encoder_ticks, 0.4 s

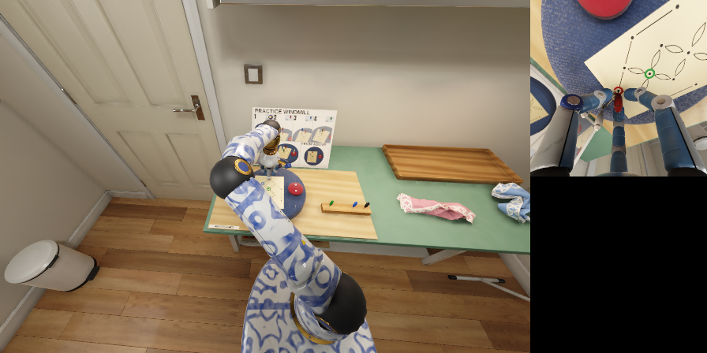R joints -54 61 -67 88 -122 -71 43, 566 130 894, 0 0 -100, -41 91 0, 21, tips 0 -19 147, 16 9 147, -16 10 146. Torso joints 521. Base. Head 0 50. Camera 17 151 1540, 64 0 -77, 0 -100 0
1439,2739,1289,3049,658,1243,2542,21,0,-19,147,16,9,147,-16,10,146,521,0,0,2048,2047,2620

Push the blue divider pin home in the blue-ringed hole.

1434,2727,1280,3047,648,1231,2546,23,0,-20,147,17,10,146,-17,10,146,521,0,0,2048,2046,2621
